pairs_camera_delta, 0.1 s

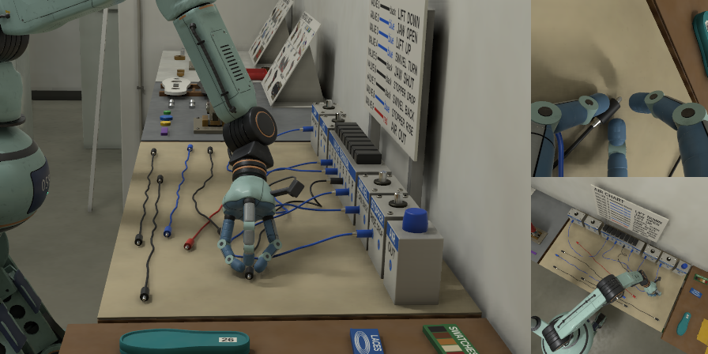R -28 140 1456, 0 88 -48, -85 -25 -46, 21, tips 0 -20 146, 17 10 147, -16 6 145. Base. Camera 1344, 2 -96 -28

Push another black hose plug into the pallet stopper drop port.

position x=+1 y=+0 z=+3 rotation rx=-7.7 ry=+0.0 rz=-0.5 grip=+3 thumb thumb_x=+0 thumb_y=+0 thumb_z=+1 index index_x=+1 index_y=+1 index_z=+0 middle middle_x=-2 middle_y=+3 middle_z=+1 | base forward=+0 left=+0 turn_left=+0.0
